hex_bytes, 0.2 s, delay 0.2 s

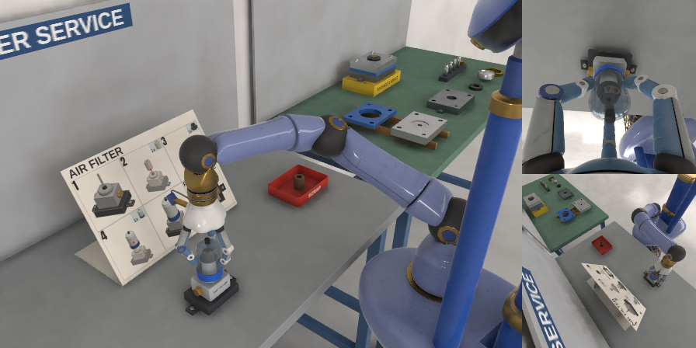R -126 698 809, 0 100 0, 90 0 43, 48, tips 0 -31 146, 28 16 147, -28 17 146. Base. Camera 1699, -1 52 85, 100 2 0

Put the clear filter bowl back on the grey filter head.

7F9806800802806AACC3B800800800800800800800800800800800800
